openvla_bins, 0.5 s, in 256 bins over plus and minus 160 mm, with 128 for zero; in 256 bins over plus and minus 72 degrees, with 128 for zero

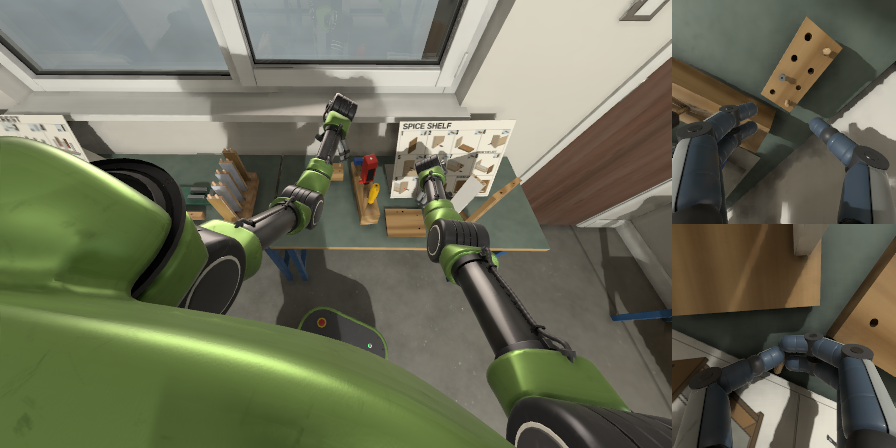R 381 -86 952, 5 61 79, -81 49 -33, 0, tips 0 -8 128, 12 6 130, -12 8 130. L 10 -292 923, 10 51 85, -48 -73 49, 57, tips 0 37 145, 12 -37 146, -12 -37 146. Base. Camera 802, 0 -47 -88

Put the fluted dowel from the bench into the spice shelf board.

127 123 116 128 128 128 0 128 128 128 128 128 129 128 128 128 128 128 128 128 128 128 116 128 128 128 128 128 128 128 128 128 128 128 128
